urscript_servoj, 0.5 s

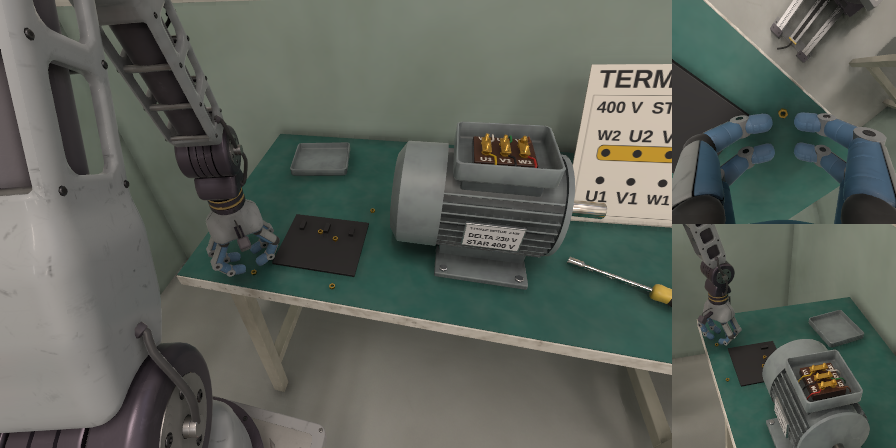R joints -17 25 137 1 18 -116, 668 107 17, 0 0 -100, -67 74 0, 21, tips 18 -19 130, 18 18 131, -18 18 131, -18 -18 130. Torso joints 305. Base. Camera 275 -214 535, 70 23 -68, 25 -96 -7
servoj([-0.2894, 0.4364, 2.3890, 0.0111, 0.3135, -2.0304])
rq_move(213)
set_thumb([0.018, -0.019, 0.130])
set_index([0.018, 0.018, 0.131])
set_middle([-0.018, 0.018, 0.131])
set_ring([-0.018, -0.018, 0.130])
set_torso([0.305])
set_base([0.000, 0.000, 0.0000])

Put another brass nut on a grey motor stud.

servoj([-0.2988, 0.4518, 2.3967, 0.0124, 0.2917, -2.2997])
rq_move(214)
set_ring([-0.018, -0.019, 0.130])
